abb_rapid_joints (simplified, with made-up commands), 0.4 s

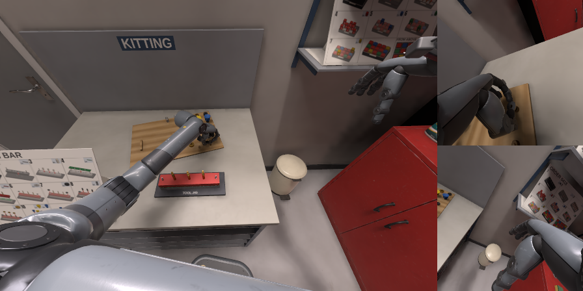R joints 53 105 -31 130 88 -70 50, 521 -295 1266, 0 0 -100, 100 0 0, 96, tips 17 -13 122, 29 106 123, 6 107 125, -18 107 121. L joints 30 26 -27 79 44 -59 -12, 657 152 880, 0 -1 -100, -79 62 0, 6, tips 17 -29 108, 25 -59 108, 6 -44 65, -13 -41 58. Torso joints 750. Base. Head 10 50. Camera 126 13 1500, 63 11 -77, 17 -98 0
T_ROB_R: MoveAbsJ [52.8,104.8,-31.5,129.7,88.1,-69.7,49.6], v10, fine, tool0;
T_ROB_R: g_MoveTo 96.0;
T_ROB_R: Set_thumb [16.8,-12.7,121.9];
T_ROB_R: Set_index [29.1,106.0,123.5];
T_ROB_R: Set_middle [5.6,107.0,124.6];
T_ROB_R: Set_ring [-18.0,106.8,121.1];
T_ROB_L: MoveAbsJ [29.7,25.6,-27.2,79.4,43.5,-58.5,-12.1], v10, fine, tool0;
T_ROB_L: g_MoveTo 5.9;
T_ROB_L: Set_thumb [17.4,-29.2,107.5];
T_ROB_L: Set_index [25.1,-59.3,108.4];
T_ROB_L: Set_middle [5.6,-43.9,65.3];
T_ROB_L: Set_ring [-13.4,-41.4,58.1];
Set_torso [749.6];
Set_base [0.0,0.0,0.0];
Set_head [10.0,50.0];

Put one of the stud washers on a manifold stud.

T_ROB_R: MoveAbsJ [52.8,105.1,-31.4,129.8,88.3,-69.5,49.6], v10, fine, tool0;
T_ROB_L: MoveAbsJ [20.4,26.2,-27.1,96.4,32.2,-64.0,2.1], v200, fine, tool0;
T_ROB_L: g_MoveTo 0.0;
T_ROB_L: Set_thumb [18.3,-32.0,106.2];
T_ROB_L: Set_index [25.2,-56.3,107.6];
T_ROB_L: Set_middle [5.6,-43.8,65.9];
T_ROB_L: Set_ring [-13.2,-41.0,58.3];
